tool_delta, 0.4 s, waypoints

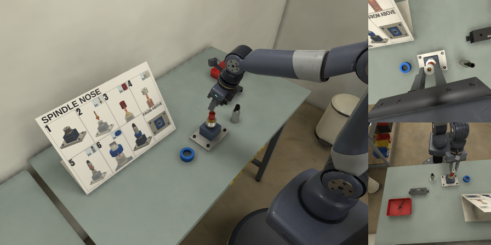R 109 627 670, -23 96 17, 60 0 80, 24. Base. Camera 800, 0 73 68, 100 0 0

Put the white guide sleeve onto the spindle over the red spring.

R493501524500500500488 B500500500
